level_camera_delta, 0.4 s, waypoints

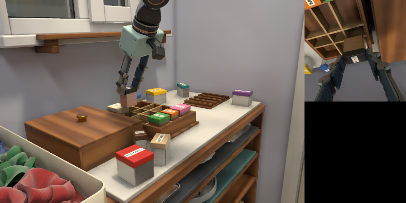R -73 151 721, -29 86 42, -69 12 -72, 47. Camera 1080, -1 27 96, 100 3 0

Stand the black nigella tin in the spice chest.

R500522499500500500489
